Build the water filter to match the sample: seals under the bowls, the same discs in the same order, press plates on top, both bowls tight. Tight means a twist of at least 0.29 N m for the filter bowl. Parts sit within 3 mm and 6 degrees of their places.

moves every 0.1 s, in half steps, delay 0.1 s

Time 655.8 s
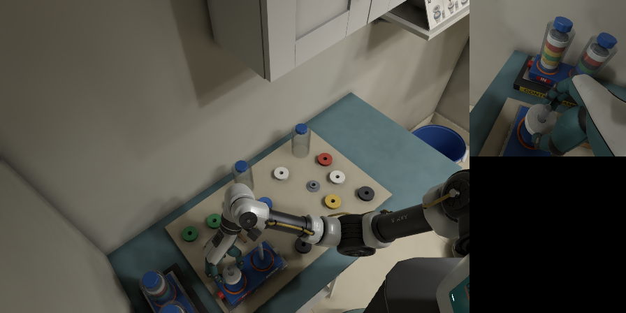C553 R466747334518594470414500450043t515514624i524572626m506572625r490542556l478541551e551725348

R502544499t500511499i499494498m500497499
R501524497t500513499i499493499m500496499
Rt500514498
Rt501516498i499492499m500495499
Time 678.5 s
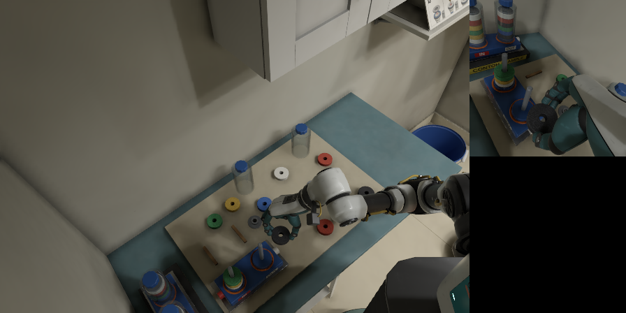C553 R501730355489595471406499535043t515516624i523575625m506574625r490540559l479539553e601726375

R434474471502494499500r500501498l500501499
R456520481502496499500
R480526490
R495508497r499501499l500501499
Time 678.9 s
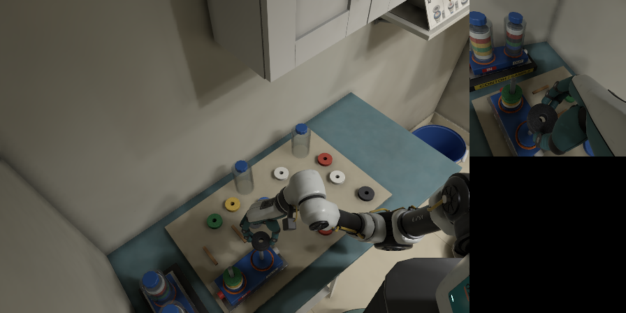C553 R489728350491595470405501530043t514516624i523575625m506574625r490541557l479540552e577734354

R502498499501500502500
hold
Rr500502499l500501499
hold
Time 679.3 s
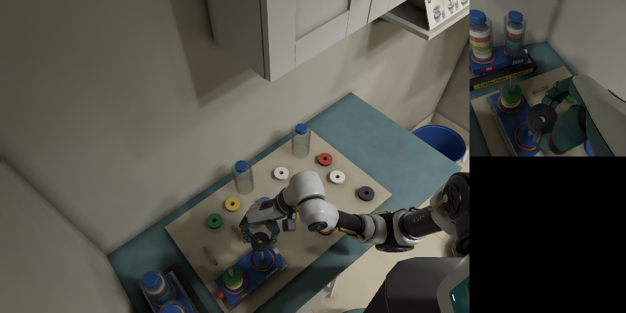C553 R489728351491595471405500530043t514516624i523575625m506574625r490542556l478541551e578734352

R499498496
R499498496
R499496496
R499496496
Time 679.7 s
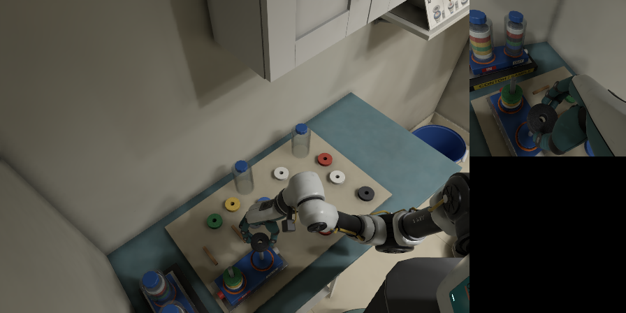C553 R488728350491595471405500530043t514516624i523575625m506574625r490543555l478542551e577734352

hold
hold
hold
R499502496
R497510497
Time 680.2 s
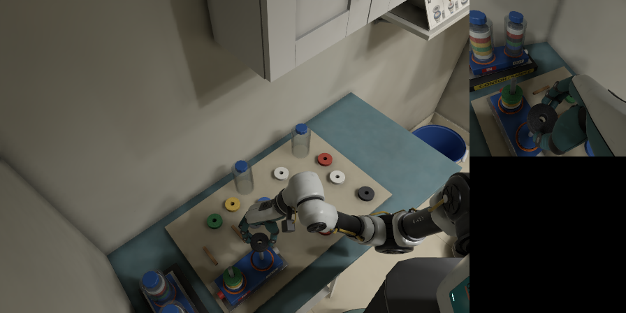C553 R488728350490595471405500530043t514516624i523575625m506574625r490543555l478542551e577734352

R497516497
R499524498
R501550497498500501500
R502578499496500501500
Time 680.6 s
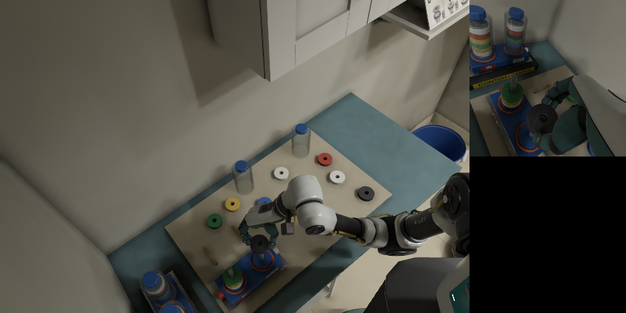C553 R488733350490595471405500530043t514516624i523574625m506574625r490543555l478542551e579735350

R499586498
R499582498
R501568496
R501548497
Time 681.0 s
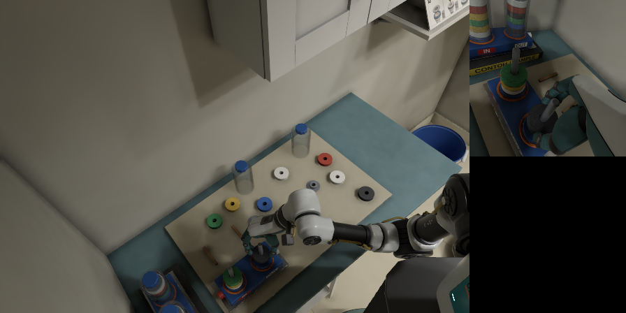C553 R488751350490594469405500530043t514516624i523574625m506574625r490543555l478542551e588736348

R499522498t502516498
R499506498
R499498498500500500500
hold
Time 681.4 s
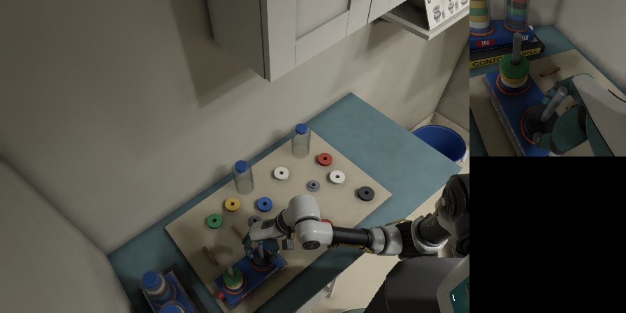C553 R488756350490594469405500530043t514516624i523574625m506574625r490543555l478542551e591737347

hold
Rt501508499i500496499m500497499
Rt500501500i500500501m500499500
Rt500498500i500502500m500502500
R499492498t500496500i500504500m500504500
R499464498t500491500i500511500m500512500r500499502l500499501
R499430498t501485500i500517500m500518500r500496504l501498505
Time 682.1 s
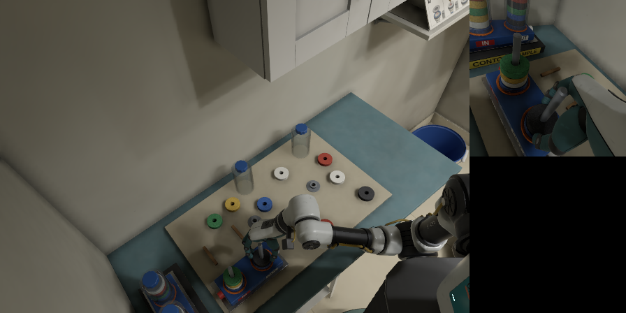C553 R488755350490594469405500530048t514513625i523576626m506576625r490543555l478542551e591737347

R500406500500502500500t501489500m500514500r500499505l500499504
R501406510500506500500r500499503l501498504
R507452540500518500500r500501504l501499504
R510502570500528500500r500500504l501499504
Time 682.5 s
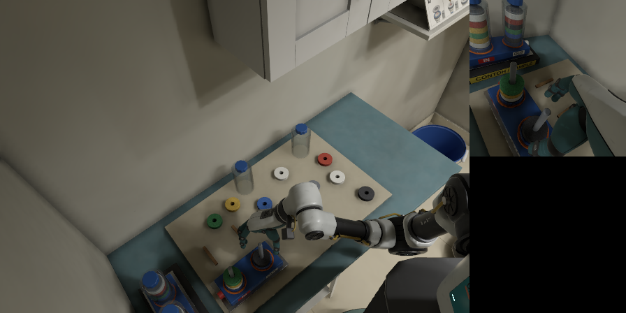C553 R488739351489594469405500532078t515500625i523593626m506593625r490541560l478540555e585735352

R514534582499534498500
R514538580502536499500r500500502
R511538572502538499500r500500502l500500501
R509538566502538499500
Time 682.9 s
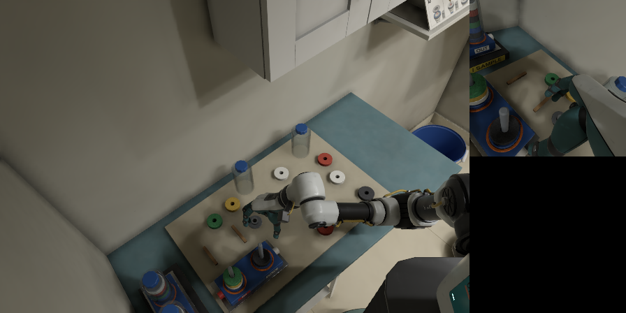C553 R490743367483595472415500553079t515500625i523593626m506593625r490541564l479539559e593730367

R509538565502536499500r500499501
R510540568502536499500
R510540570502536499500
R510542575502538499500
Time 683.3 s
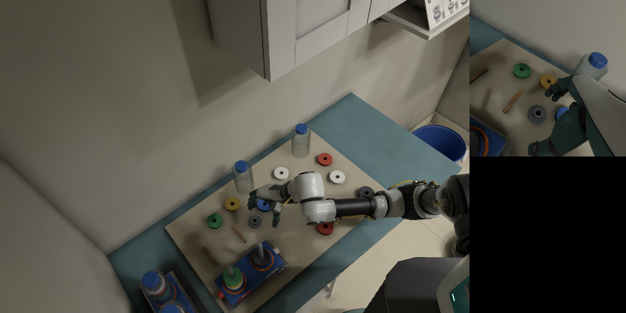C553 R492751382477595478432500574079t515500625i523593626m506593625r490540566l478539560e598727372

R509540573502534499500
R509536565502528499500
R506520538502516499500
hold
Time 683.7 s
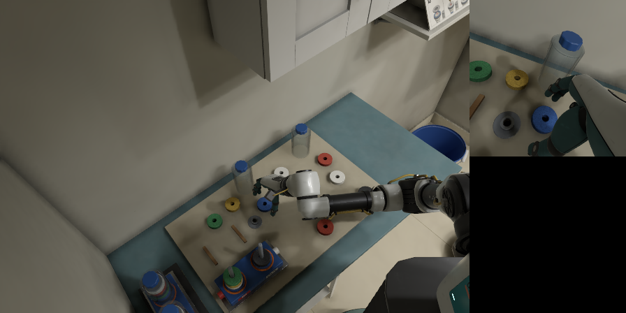C553 R493760398473595485452500588079t515500625i523593626m506593625r490540566l478539560e599725376

R499498498
hold
hold
R497516499t500511500i500489500m500488500
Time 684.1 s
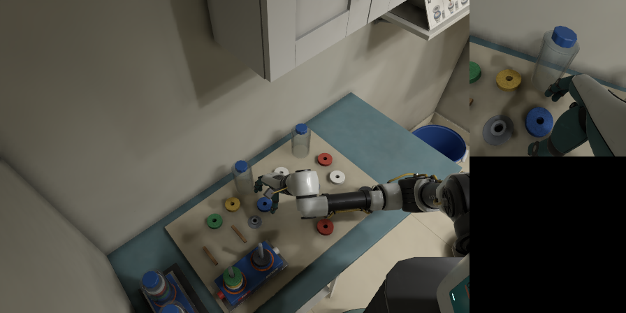C553 R494761400472595486454500589079t515500625i523593626m506593625r490540566l478539560e599725376

R496532499
R497534499t500510500i500490500m500488500
R499522498t500510500i500489500m500488500
R499510498t500510500i500489500m500490500
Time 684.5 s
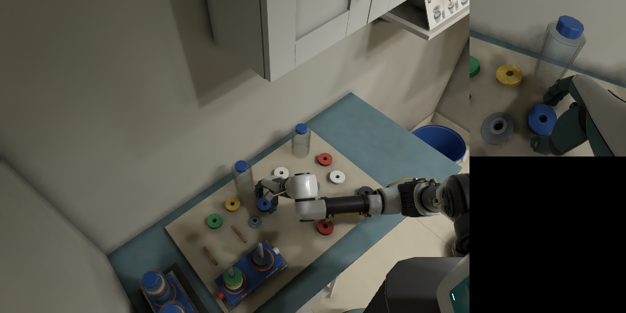C553 R493767400473595486454500589057t515510625i523583626m506581625r490540566l478539560e598727373

Rt500509500i500495500m500495501
R501502497t500498499m500500501
R501498496t501504499i500496499m500498499
R499468492497496499500t501510499i499493499m500495499r500500497l501500498
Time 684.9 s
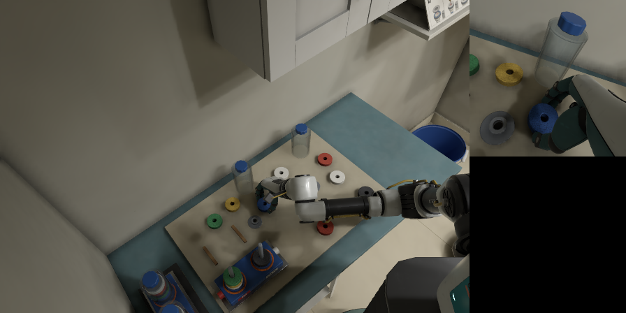C553 R493768400472595486454499589046t515515625i524576626m507575625r490540566l478539560e598727372

R498434482497490499500t501515498i499492498m499493498
R495414460500480500500i499493499r500500497l501501497
R493416435500472500500t501515498i499491499m500493499r500500497l501500497
R491420421500466500500l501500497
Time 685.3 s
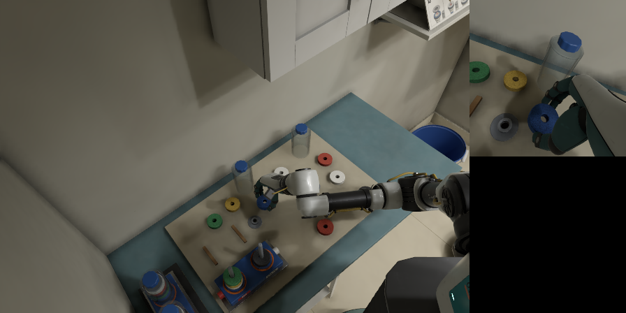C553 R493757396473595484447500585044t515516624i523574625m506574625r490540563l479539557e599725377

R490424417500462500500r500500497l500500498
R487426416500460500500m500493498r500500497l500500498
R488428418499462498500
R487430416499462498500r500501497l500501498
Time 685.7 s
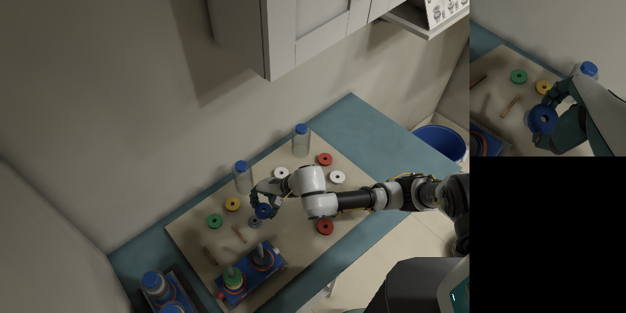C553 R491741379478595478427499569043t515516624i523574626m506574626r490540560l479539554e595725376

R489430415500462500500
R487432410498462501500
R490444411498464501500r500501499l500501499
R490482425500470500500
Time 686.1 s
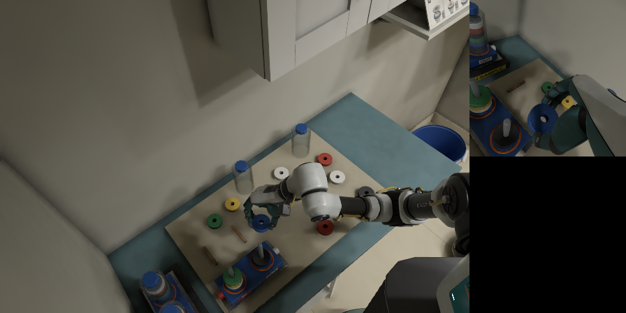C553 R490727362485595473411500547043t515516624i523574626m506573625r490541557l479540552e583730366

R493520447500476500500
R498526473499486498500r499501499l500501499
R499510492
R499500498
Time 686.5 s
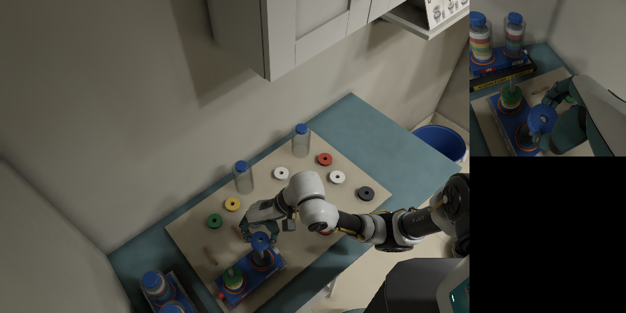C553 R489728350491595471405500530043t515516624i523574626m506573625r490542556l478541551e577734353

hold
hold
R498502494
R496510495
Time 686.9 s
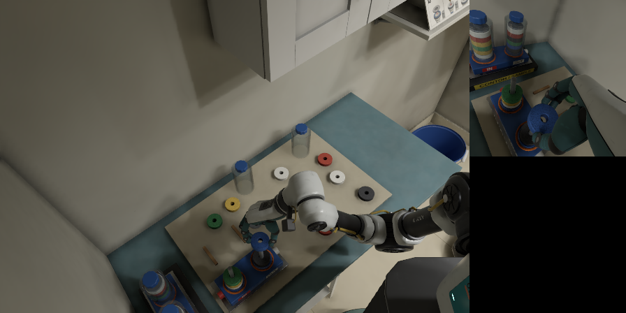C553 R488728350491595470405500530043t515516624i523574626m506573625r490542556l478542551e577734352

R496518495
R497524497
R499542498
R499560498
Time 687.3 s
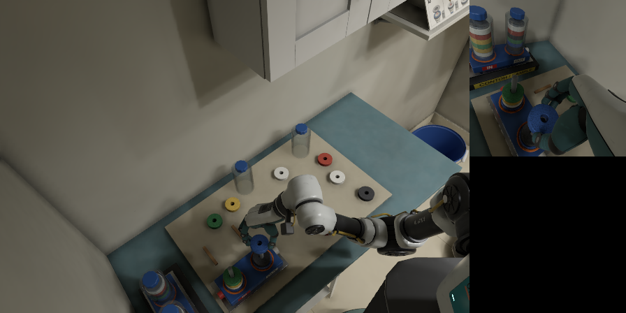C553 R488732350491595470405500530043t515515624i523574626m506573625r490542556l478542551e579735350

R499568498
R499566498
R501556497
R501544497
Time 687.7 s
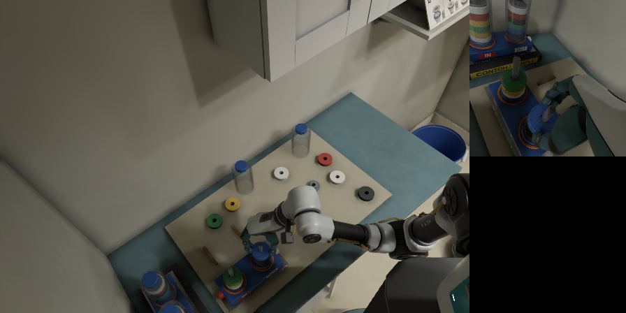C553 R488746350491595470405500530043t515515624i523574626m506573625r490542556l478542551e586736348

R499524498
R499506498
hold
hold
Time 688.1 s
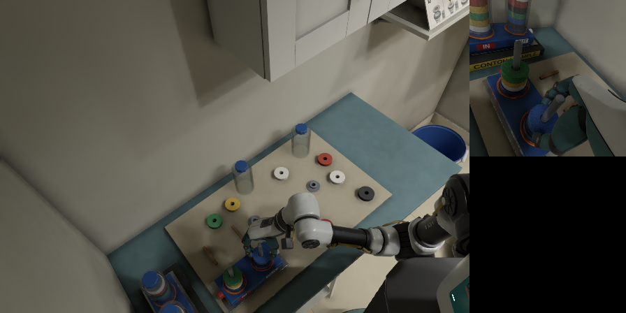C553 R488752350491595470405500530043t515515624i523574626m506573625r490542556l478542551e589737346

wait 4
Rt500508499i500496499m500497499
Rt500499500i500499500m500499500
Rt500498500i500502500m500502500
R499492498t500496500i500504500m500504500
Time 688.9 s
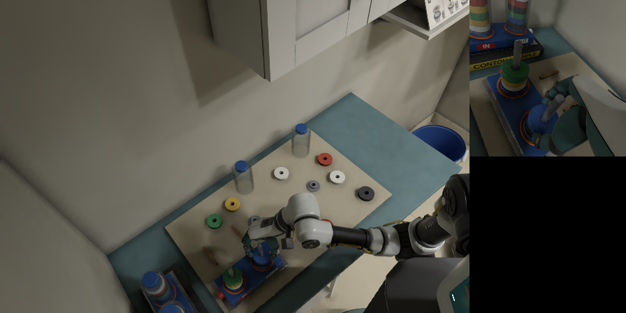C553 R488752350491595470405500530046t515513625i524574626m506574625r490542556l478542551e589737346

R499462498t500491500i500513500m500513500r500499502l500499501
R499428503t500484500i500519500m500519500r500498506l501497503
R498420520502500499500t500490500i500515500m500515500r500499505l500499504
R495440542504500499500l501499503
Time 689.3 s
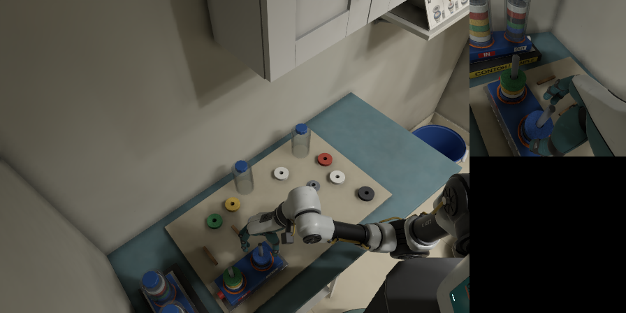C553 R488742351491595471405500530074t515501625i524590626m506589625r490541559l478540553e586736348

R479482566508500498500i500501500r500500502l501499505
R461522580510500497500r500500502
R445542581510500497500r500500502l500500504
R436546576511500496500i500500499r500500502l500500502
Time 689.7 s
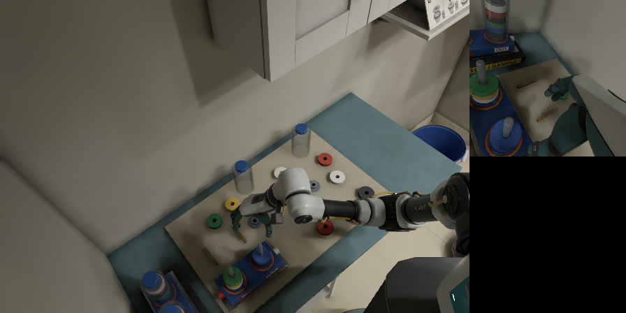C553 R482742366493597476405500530079t515500625i524594626m506593625r490541563l479539558e582730365

R432548569512500498500r500500502
R428550562512500498500r500500502
R422550557514500498500
R418548550514500498500
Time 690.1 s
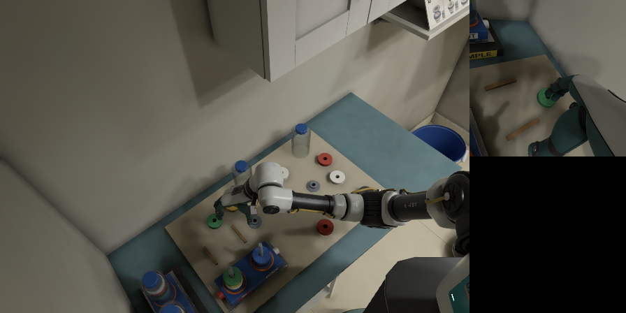C553 R467752381495598483405501530079t515500625i524594625m506593625r490541565l478539559e570727366

R418542533510502499500
R427534515508502499500
R454518502506500500500
R484504495
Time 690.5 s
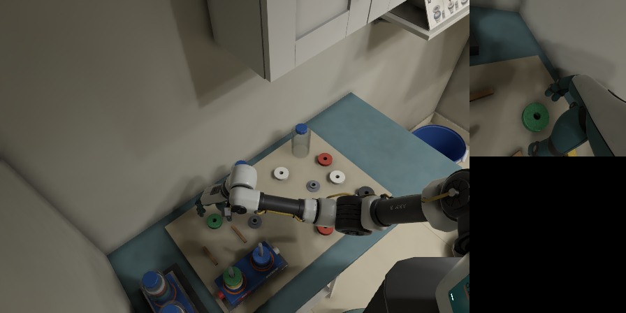C553 R451761388498599489405501530079t515500625i524594625m506593625r490541565l479539559e552722360

hold
hold
hold
hold
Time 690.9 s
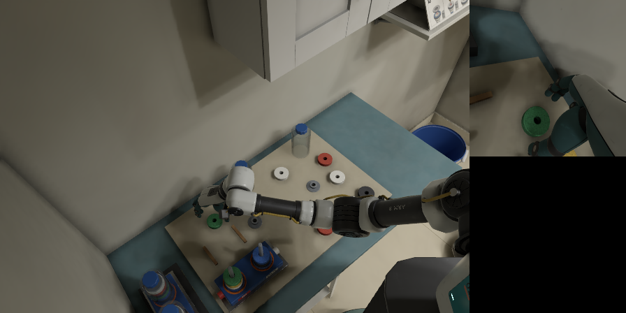C553 R450761387497599490405500530079t515500625i524594625m506593625r490541565l479539559e550721359

hold
R503496495
hold
hold
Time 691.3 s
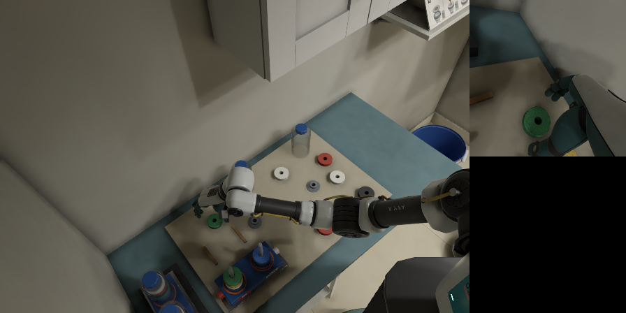C553 R450761387497599490405500530079t515500625i524594625m506593625r490541565l479539559e550721359

hold
R502512499t500505500i500492500m500494500
R500528500t500511500i500486500m500488500
R500532500t500511500i500486500m500488500
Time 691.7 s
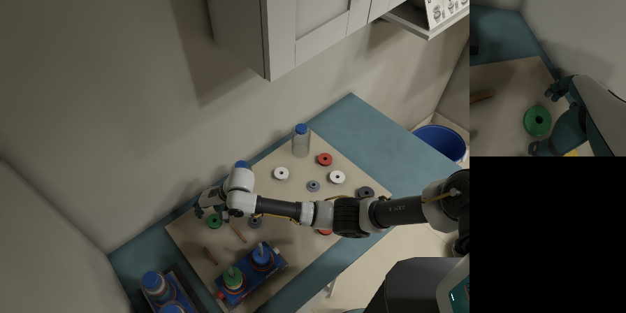C553 R450764387497599490405500530073t515502625i524589625m506590625r490541565l479539559e550721358

R501522497t500510500i500487500m500488500
Rt500510500i500493500m500488500
R503500497t500510500i500495500m500495500
Rt500504500i500496500m500495500
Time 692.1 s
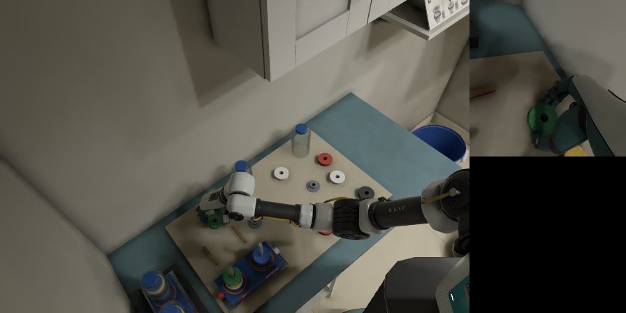C553 R450768387497599490405500530046t515515625i524575625m506576625r490541565l479539559e550721358

R502492499t500502499i499498500m500498499
R504462501500498500500t501507498i499496499m500495498r500500498l501501498
R511428501t501514498i499494499m500494498r500500497
R536412494500494500500l501500497
R560412483500490500500t501515498i500492499m500492499r500500497l501500497
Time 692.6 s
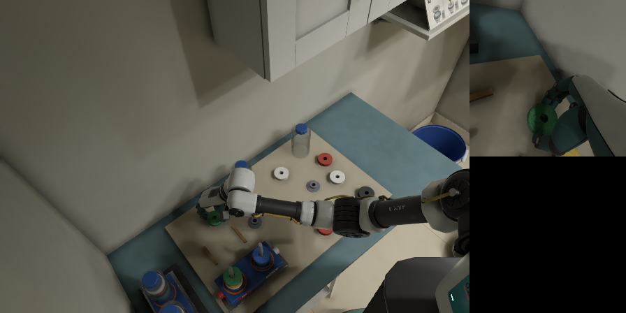C553 R451761388497599490404500529044t515515624i523574625m506575625r490541564l479540558e551721359

R574422469500488500500r500500497
R580428455500488500500i499492499l500500498
R578436443499486498500r500501497l500500498
R575440433499486498500
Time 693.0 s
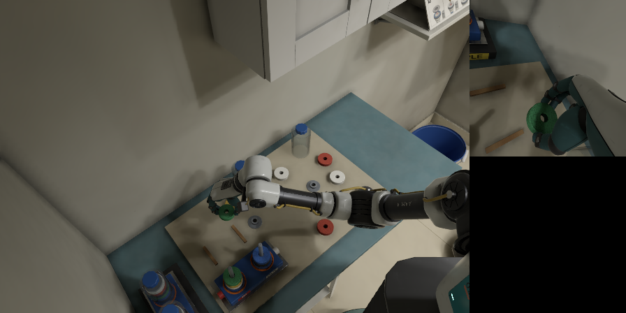C553 R465745382497599490403499522043t515516624i524573625m507574626r490541560l479539555e564725366

R571444428497486499500r500501497l500501498
R567446423497486499500
R561448417499486498500
R554452413499488498500r500501498l500501499
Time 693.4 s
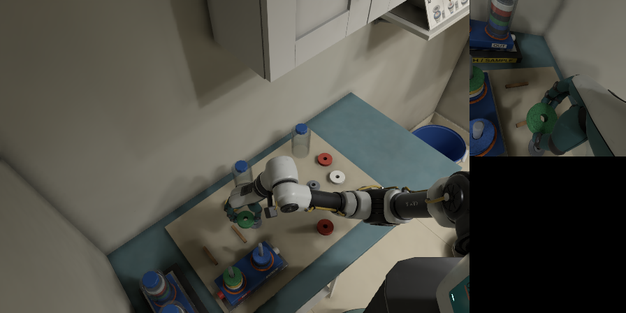C553 R480733369498599490401499513043t515516624i524573625m507574626r490542557l479540553e573727367

R535472415499490498500
R517490425499492498500
R505500452499494498500
R502500480
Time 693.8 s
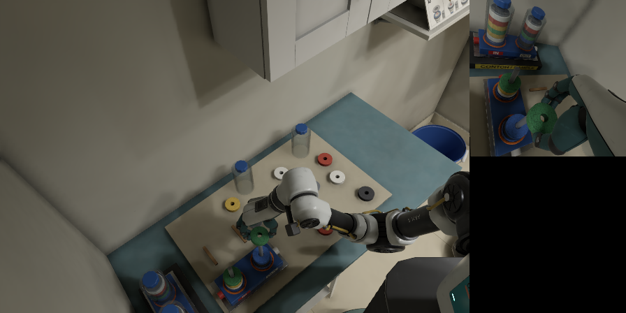C553 R488728352499599490400499506043t515516624i524573625m507574626r490542556l478541551e571733349

hold
hold
hold
R496504495
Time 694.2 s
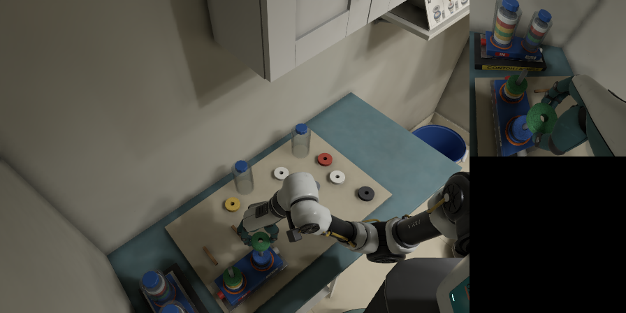C553 R489728350499599490400500504043t515516624i524573625m507574626r490542556l478541551e570734346

R496510495
R496518495
R499524498
R501536497
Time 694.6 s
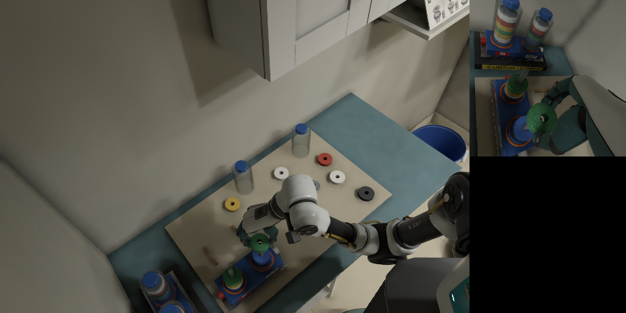C553 R488730350499599490400500504043t515516624i524573625m507574626r490542556l478541551e571734345

R501544497
R501550497
R501550497
R501546497
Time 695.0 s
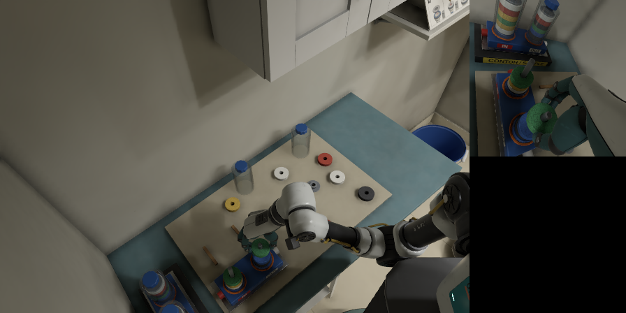C553 R488740350500599490400500504043t515516624i524573625m507574626r490542556l478541551e577736343

R499538498
R499522498
hold
hold
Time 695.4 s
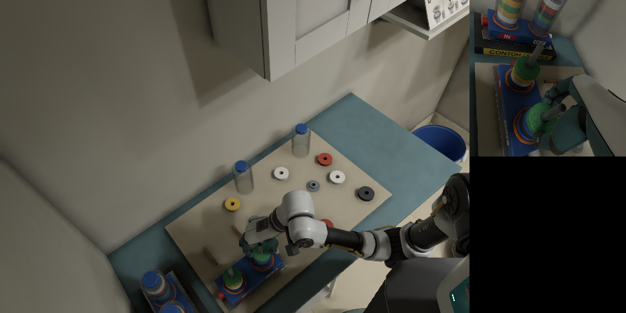C553 R488748350500599490400500504043t515516624i524573625m507574626r490542556l478541551e581737342

hold
Rt500507499i500496499m500496499
Rt499500500i500499500m500499500
Rt500498500i500502500m500502500
R501492497t500496500i500505500m500505500
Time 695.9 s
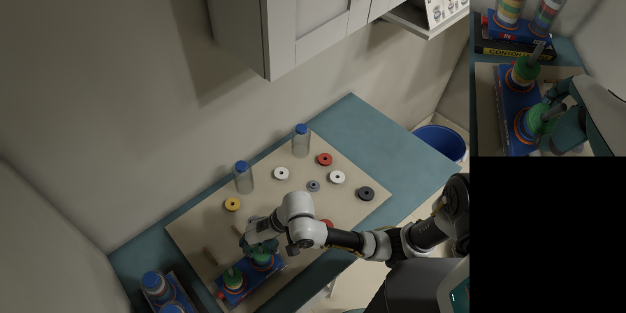C553 R488748350499599490400500504045t514514624i524574625m507575626r490542556l478541551e582737342

R501462497t501491500i500513500m500512500r500499502l500500502
R499436503t501484500i500519500m500518500r500497503l500499504
R487442525504502499500t500489500i500514500r500498506l500499503
R475470552508506499500m500507500r500499504l501498503
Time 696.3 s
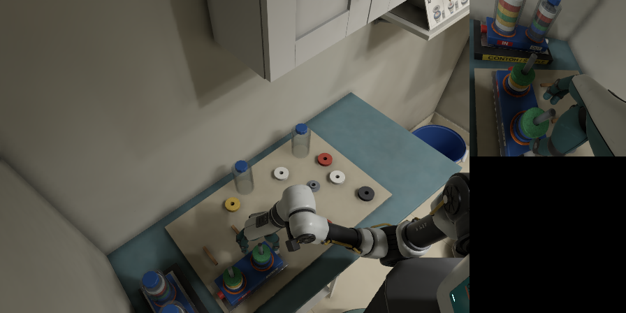C553 R488740351499599490400499505073t515502625i524590626m507590626r490540558l478541554e578736344

R467502574510510499500r500500503l501499503
R464528583512514498500r500500502l501499503
R462540584515514499500t500501500m500500499r500500502
R462544584516514499500r500500502l500500502
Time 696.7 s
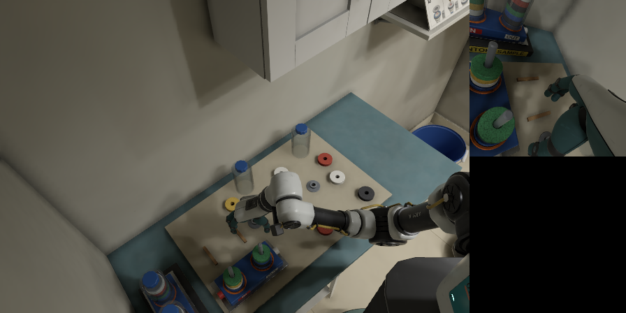C553 R480742367500600498401501512079t515500624i524593626m507593626r490540563l479539558e574732356

R462544582516514499500r500500502
R462546582516516499500r500500502
R462546584516514497500
R464546583516512497500
